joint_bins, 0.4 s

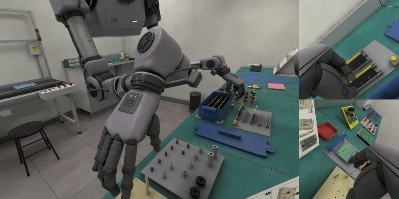R joints 15 -1 97 -39 -104 72, 466 -369 213, 0 0 -100, 11 -99 0, 96, tips 15 -12 123, 26 105 124, 5 106 125, -16 106 122, -40 102 103. L joints 0 18 99 18 -58 -1, 497 365 111, 6 0 -100, -100 6 -6, 10, tips 15 -34 124, 22 -59 125, 5 -60 126, -11 -41 65, -27 -37 59. Torso joints 588. Base. Camera 621 -521 427, -59 72 -36, 79 62 -6

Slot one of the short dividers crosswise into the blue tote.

128 128 128 128 128 128 255 128 128 128 128 128 128 128 128 128 128 128 128 128 128 128 150 121 96 128 134 116 32 128 128 128 128 128 128 128 128 128 128 128 128 128 128 128 128 128 128 128
